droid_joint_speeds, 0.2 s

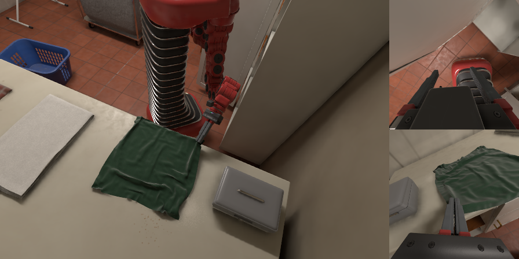R joints 100 11 2 33 -35 -37 -142, -177 -670 966, -69 -50 -52, -36 86 -35, 2. L joints -5 4 -34 36 -88 -38 -50, 407 169 697, 0 0 -100, 0 -100 0, 80. Torso joints 568. Camera -451 -1032 1750, 29 45 -84, 92 -38 12

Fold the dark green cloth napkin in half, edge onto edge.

[0.07, 0.03, -0.07, 0.01, -0.14, -0.02, 0.16, 0.96, 0.00, 0.00, 0.00, 0.00, 0.00, 0.00, 0.00, 0.00, 0.001]
